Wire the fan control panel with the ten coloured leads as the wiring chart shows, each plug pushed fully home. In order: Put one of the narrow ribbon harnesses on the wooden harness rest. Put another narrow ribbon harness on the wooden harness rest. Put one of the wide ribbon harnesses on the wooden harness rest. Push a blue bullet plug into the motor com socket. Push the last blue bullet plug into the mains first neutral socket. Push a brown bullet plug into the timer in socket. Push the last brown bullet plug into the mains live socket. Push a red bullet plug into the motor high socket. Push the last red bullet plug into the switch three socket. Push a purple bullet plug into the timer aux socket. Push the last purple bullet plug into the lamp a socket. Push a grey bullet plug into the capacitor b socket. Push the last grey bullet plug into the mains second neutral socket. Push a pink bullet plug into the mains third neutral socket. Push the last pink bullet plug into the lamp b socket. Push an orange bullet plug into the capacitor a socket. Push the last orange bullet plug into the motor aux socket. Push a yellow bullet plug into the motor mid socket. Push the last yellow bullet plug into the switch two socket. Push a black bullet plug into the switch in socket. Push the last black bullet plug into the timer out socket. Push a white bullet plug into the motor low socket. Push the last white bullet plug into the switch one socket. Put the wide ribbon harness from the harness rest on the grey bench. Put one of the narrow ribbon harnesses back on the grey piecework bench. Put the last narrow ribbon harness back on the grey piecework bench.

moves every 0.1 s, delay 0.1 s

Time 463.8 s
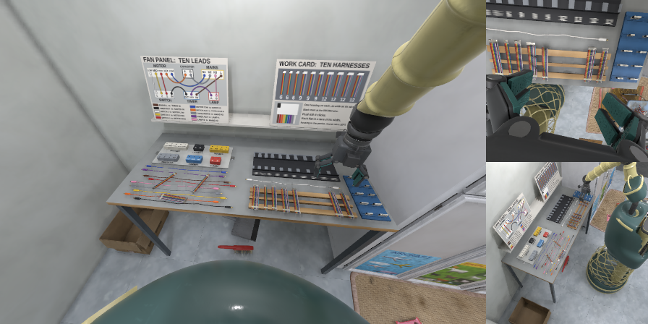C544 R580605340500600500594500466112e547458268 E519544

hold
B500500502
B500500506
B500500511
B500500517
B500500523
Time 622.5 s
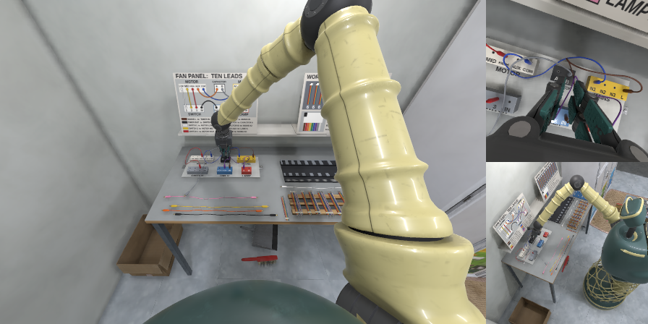C541 R479630429501594533600500498017e545495350 E482540

R494452482495502502500e526484486
R488470479488504504500
R480489475481506506500
R474505473476508508500
R470513471472509510523
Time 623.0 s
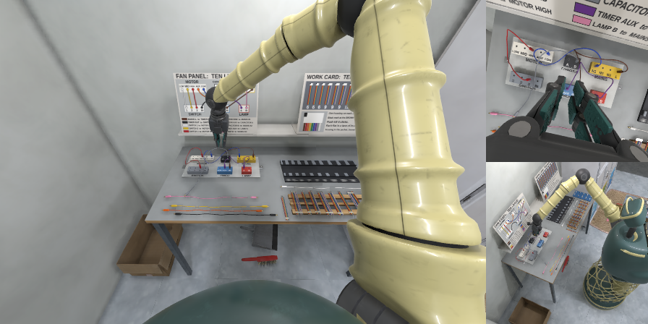C541 R472610417495599513599507490017e559494349 E482540

R470516470471510510500e512546534
R471518471470510511500
R471519472470510511500
R470520472470510511500
R470520471470510511500
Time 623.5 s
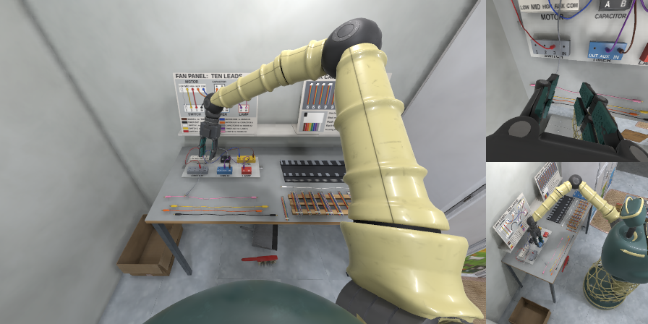C541 R458618403476592469594513468040e562514362 E482540

R471521471470510511500e507560525
R473522471470510512500
R475523472471510512500
R476527474473509510500
R478530477476509509500
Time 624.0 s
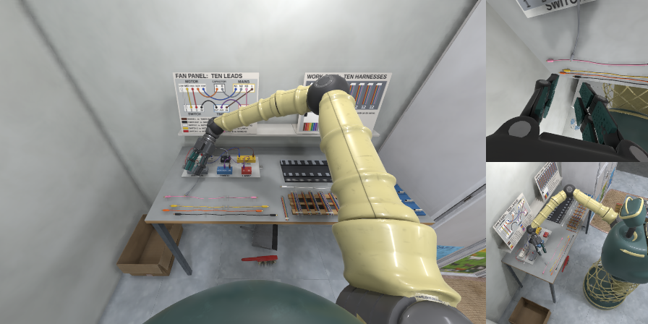C541 R441630387450553432583507444040e565550375 E482540

R484529484483507507500
R491524491490504504500
R495514496495502502500
R497507498
hold
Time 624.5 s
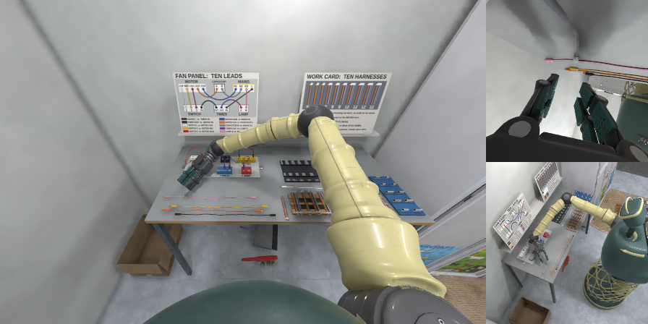C541 R435642381441533427578500437040e564565378 E482540

hold
hold
hold
R499503500500500500480e502505500
R499507500499501500500
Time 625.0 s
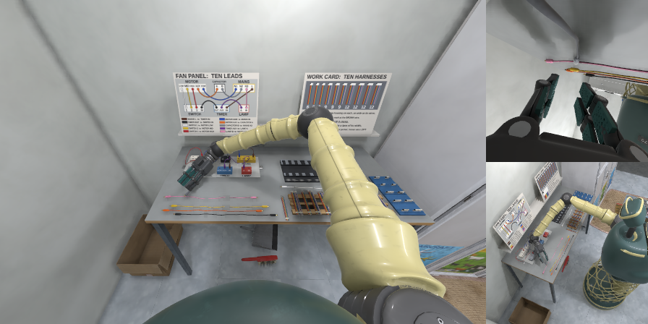C541 R435643381440533427578500437040e564565378 E482540

R499513499499502500500
R498518498500502500500
R498518498
R499514500500501500500
R500509501
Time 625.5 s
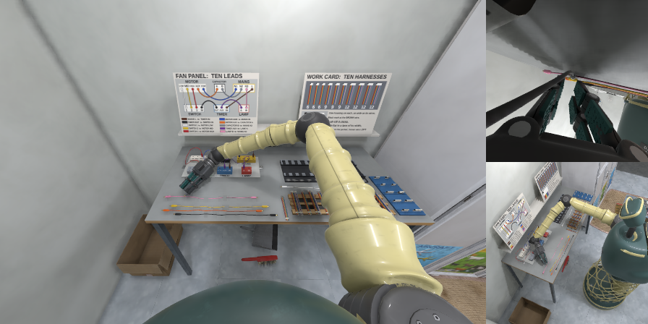C541 R434650380439532428576500435020e564570378 E482540

R500505500
hold
R499501499500500500490
R500501499500500500490
R500501499500500500490
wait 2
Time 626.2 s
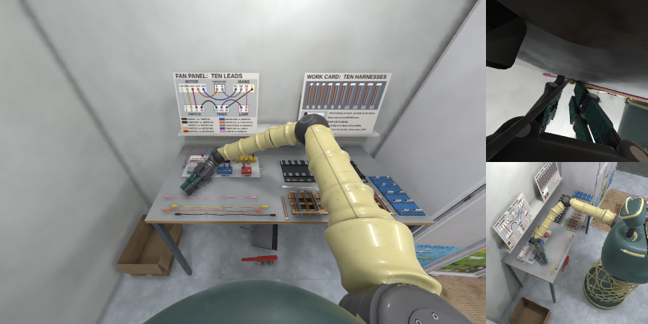C541 R434652381438532428576500435020e564572379 E482540

R499501500500500500487
hold
hold
hold
hold
R500495499
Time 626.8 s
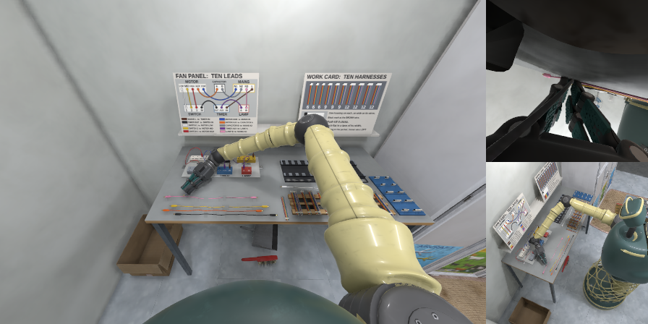C541 R434652381438532428576500435008e563572379 E482540

R501487499
R502471501501500499500
R505460503503499499500e509472497
R512460510508497497500e510464495
R521467518513495495500
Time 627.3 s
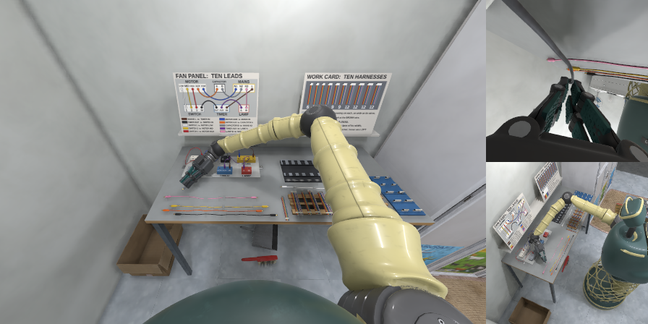C541 R436639381439535429576501435008e567564378 E482540

R531475527520492493500
R539482533525490490500
R541484536527490489500e503446484
R541484536528490489500e503450483
R542486536529489488500e503451481
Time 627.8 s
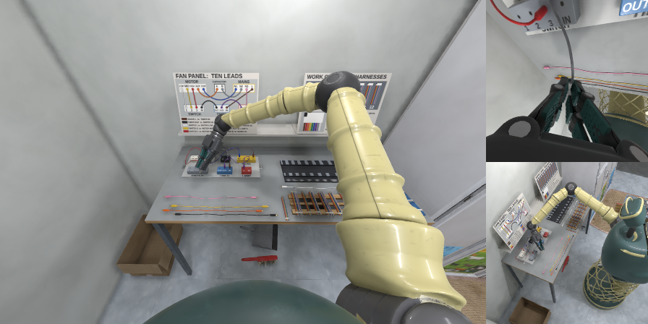C541 R455627398457570443586513450008e571538372 E482540

R542487536529489488500e502453480
R543489536529489489500e503456478
R544491536529490489500e503458477
R545492534529490488500e503459476
R545492532529490488500e502460475
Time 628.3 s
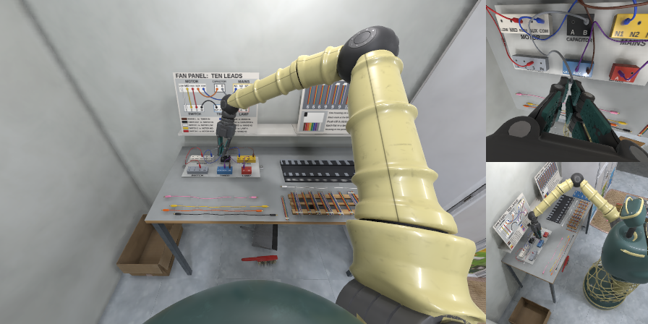C541 R479621417481597483596514475008e574514361 E482540

R544495532528490489500e499463475
R543499532526491489500e494468478
R536507528522492491500e489477484
R526515521517494493500e485485491
R515519512510497496500
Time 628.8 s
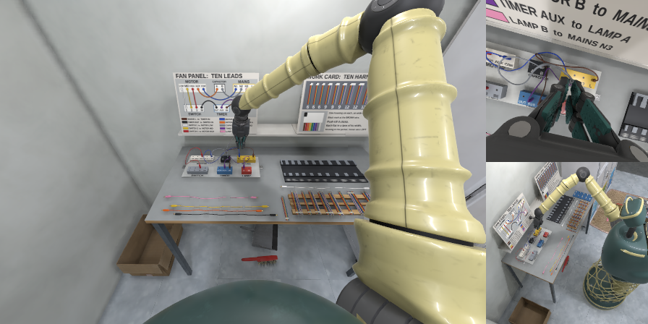C541 R502623433499596528600502497008e572497349 E482540

R506518505505499498500
R502514501
R500507499
R500503499
hold
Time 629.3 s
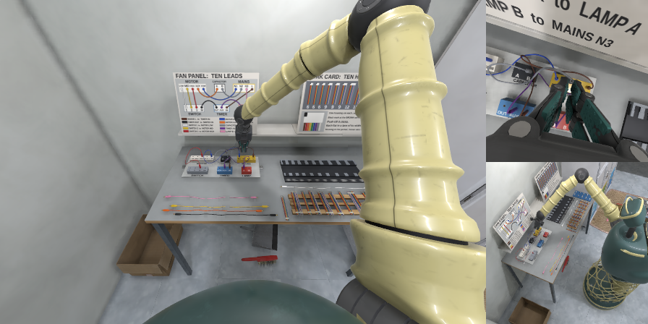C541 R503629434501595532600500498008e568497350 E482540

hold
hold
R500503499
R500508499
R500519500
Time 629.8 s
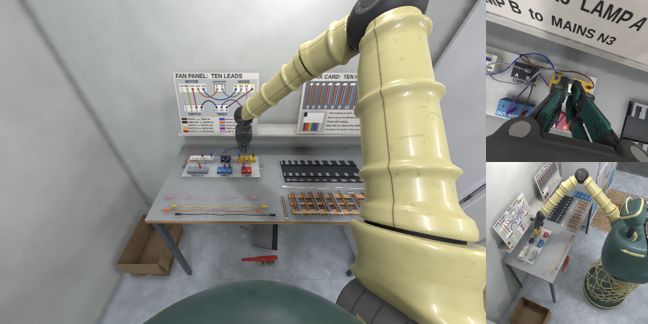C541 R503631434501595532600500498008e567497350 E482540

R500527500e492512510
R500526499
R501521499
R500513499500499500500
R499508499
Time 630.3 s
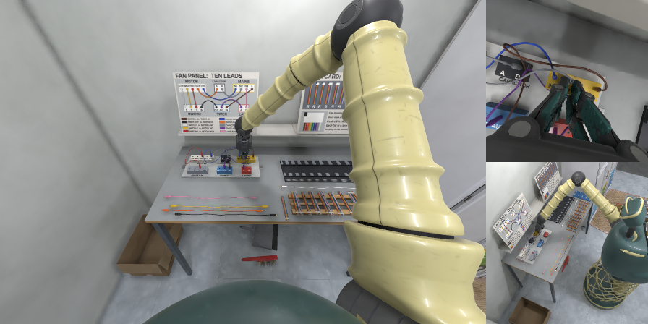C541 R504643434500595532600500498008e562503355 E482540

R500508499
R501509499
R500509499
R500509500
R500507500
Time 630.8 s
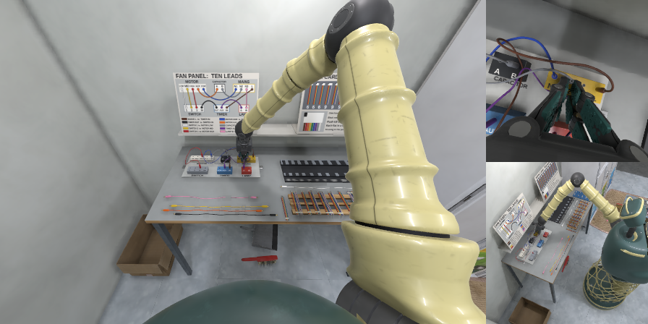C541 R504645434500594533600500498008e560503356 E482540

hold
hold
R501505499
R501503499498500500514
R501502499498500500509
hold
